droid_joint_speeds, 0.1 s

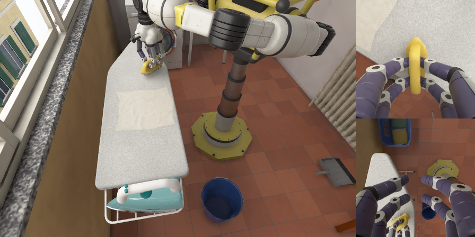R joints 126 83 -82 140 129 -113 -87, 301 -485 1103, 0 0 -100, -89 46 0, 31, tips 29 -29 235, 29 28 235, -29 28 235, -29 -28 235. L joints 107 -11 -94 79 -72 86 6, 545 -246 953, 0 0 -100, 13 -99 0, 0, tips 29 12 232, 29 -12 232, -29 -11 232, -29 11 232. Torso joints 555. Camera 1046 645 1632, -40 -51 -76, -79 62 0

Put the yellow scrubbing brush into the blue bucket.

[0.00, 0.00, 0.00, 0.00, -0.01, 0.00, 0.00, 0.85, 0.000, 0.000, 0.000, 0.000, 0.000, 0.000, 0.000, 0.000, 0.000, 0.000, 0.000, 0.000, 0.16, 0.09, 0.15, 0.01, 0.13, 0.17, -0.04, 1.00, 0.000, 0.000, 0.000, 0.000, 0.000, 0.000, 0.000, 0.000, 0.000, 0.000, 0.000, 0.000, 0.000]
